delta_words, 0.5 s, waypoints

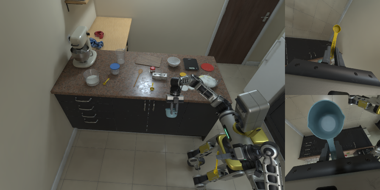R 240 889 644, 0 82 -57, 100 0 1, 19. L 406 786 305, -65 75 14, -76 -62 -21, 13. Base. Camera 1213, 2 74 67, 100 -3 0

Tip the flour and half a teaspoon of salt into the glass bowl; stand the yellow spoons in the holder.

R left 1 tipaway 0 close 19 L left 1 tipaway 0 close 13 B593498478
